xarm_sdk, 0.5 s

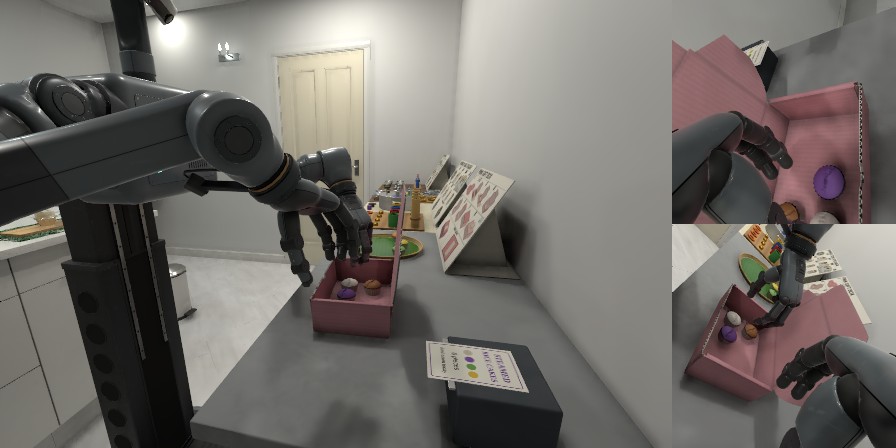R 517 -220 196, 23 4 -97, 29 95 10, 62, tips 16 7 124, 27 86 125, 6 86 125, -16 86 121. L 509 42 113, -4 11 -99, -66 74 12, 51, tips 16 -13 124, 27 -80 125, 6 -81 125, -13 -40 66. Base. Camera 638 -622 362, -23 94 -25, 97 23 -2
right.set_servo_cartesian([517.4, -219.7, 195.8, 173.9, 11.9, 162.1])
right.set_gripper_position(552)
right.move_thumb(16.4, 6.9, 123.6)
right.move_index(27.1, 85.8, 124.6)
right.move_middle(5.6, 85.9, 124.6)
right.move_ring(-16.1, 86.3, 121.4)
left.set_servo_cartesian([509.0, 41.9, 113.2, 173.4, 2.4, -138.9])
left.set_gripper_position(450)
left.move_thumb(16.3, -13.1, 123.5)
left.move_index(26.6, -80.2, 124.8)
left.move_middle(5.6, -80.6, 124.8)
left.move_ring(-13.1, -40.1, 66.4)
base.move(0.0, 0.0, 0.0)

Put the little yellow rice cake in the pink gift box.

right.set_servo_cartesian([517.0, -218.4, 196.4, 174.0, 12.0, 162.1])
right.move_thumb(16.5, 7.7, 123.6)
right.move_index(26.9, 86.0, 124.6)
right.move_middle(5.6, 85.2, 124.6)
right.move_ring(-15.8, 85.6, 121.3)
left.set_servo_cartesian([526.8, 165.7, 115.1, 177.5, 11.2, -140.5])
left.set_gripper_position(503)
left.move_thumb(16.5, -9.9, 123.5)
left.move_index(26.7, -83.0, 124.8)
left.move_middle(5.6, -83.1, 124.8)
left.move_ring(-13.2, -40.1, 66.5)
